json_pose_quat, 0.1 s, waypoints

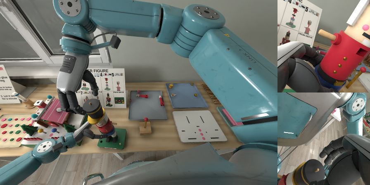R 323 82 390, 1 0 -100, -82 58 -1, 53, tips 15 13 124, 25 84 126, 6 78 125. L 324 86 154, -26 -90 -34, -96 27 1, 48, tips 14 -13 125, 24 -76 126, 7 -76 125. Base. Head -16 48. Camera 111 -22 624, 64 -18 -74, -28 -96 0
{"right": {"position": [0.323, 0.082, 0.390], "rotation": [0.002, -0.461, 0.887, -0.004], "gripper": 0.053, "thumb": [0.015, 0.013, 0.124], "index": [0.025, 0.084, 0.126], "middle": [0.006, 0.078, 0.125]}, "left": {"position": [0.324, 0.086, 0.154], "rotation": [0.460, 0.495, -0.652, 0.344], "gripper": 0.048, "thumb": [0.014, -0.013, 0.125], "index": [0.024, -0.076, 0.126], "middle": [0.007, -0.076, 0.125]}, "base": [0.000, 0.000, 0.000], "head": [-0.279, 0.839]}

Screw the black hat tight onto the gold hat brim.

{"right": {"position": [0.323, 0.082, 0.410], "rotation": [0.002, -0.465, 0.885, -0.002], "gripper": 0.077, "thumb": [0.015, 0.001, 0.124], "index": [0.024, 0.093, 0.126], "middle": [0.006, 0.093, 0.125]}, "left": {"position": [0.325, 0.085, 0.155], "rotation": [0.458, 0.491, -0.657, 0.344], "gripper": 0.031, "thumb": [0.016, -0.036, 0.121], "index": [0.023, -0.064, 0.124], "middle": [0.006, -0.064, 0.122]}, "base": [0.000, -0.001, 0.000], "head": [-0.267, 0.832]}
